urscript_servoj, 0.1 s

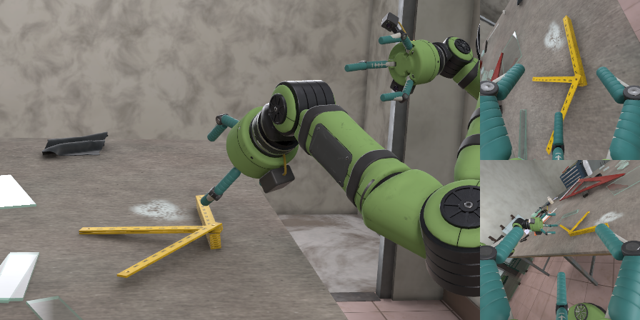R joints 14 39 1 121 -70 63 -40, 442 -112 249, 28 96 -7, 96 -28 -8, 102. L joints -22 52 23 135 -118 54 -19, 451 286 120, 76 -36 -54, -57 -78 -27, 102. Torso joints 755. Camera -224 1176 381, 58 -79 -21, -80 -60 4
servoj([0.2516, 0.6758, 0.0121, 2.1043, -1.2235, 1.0962, -0.6917]) # right
rq_move(0) # right
servoj([-0.3901, 0.9086, 0.3943, 2.3618, -2.0635, 0.9379, -0.3399]) # left
rq_move(0) # left
set_torso([0.755])

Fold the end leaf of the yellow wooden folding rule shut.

servoj([0.2516, 0.6755, 0.0126, 2.1036, -1.2217, 1.0974, -0.6931]) # right
servoj([-0.1099, 1.0661, 0.0982, 2.3201, -2.1172, 1.1047, -0.1720]) # left
